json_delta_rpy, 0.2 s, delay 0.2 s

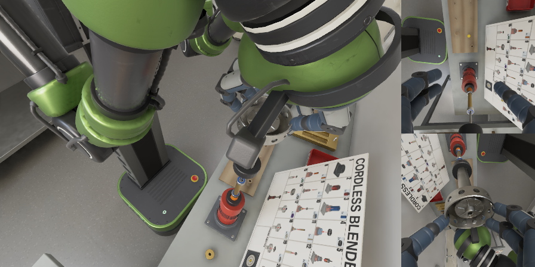R 480 -75 1256, -15 43 -89, -98 -16 9, 55, tips 0 -35 145, 12 41 147, -12 32 147. L 457 42 1123, 0 0 -100, 100 2 0, 73, tips 0 45 146, 12 -45 147, -12 -44 147. Base. Camera 521 -265 1434, -38 47 -79, 78 63 0

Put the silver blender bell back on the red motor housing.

{"right": {"position": {"x": 0.0, "y": -0.1, "z": -13.6}, "grip": 0.31}}
